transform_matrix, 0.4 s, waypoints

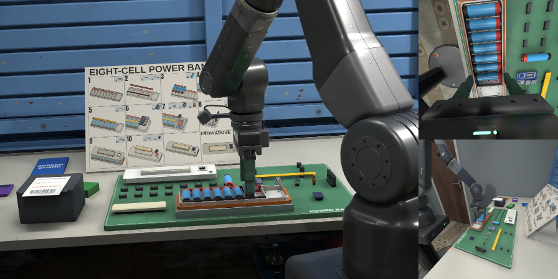R 481 73 69, 0 0 -100, 97 -23 0, 70. Camera -613 470 476, 93 -27 -26, -29 -96 -4
matrix: 0.229 0.973 -0.003 0.481 0.973 -0.229 0.004 0.073 0.003 -0.004 -1.000 0.069; gripper: 0.070

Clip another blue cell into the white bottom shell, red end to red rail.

matrix: 0.229 0.973 -0.004 0.481 0.973 -0.229 0.003 0.072 0.002 -0.004 -1.000 0.072; gripper: 0.044
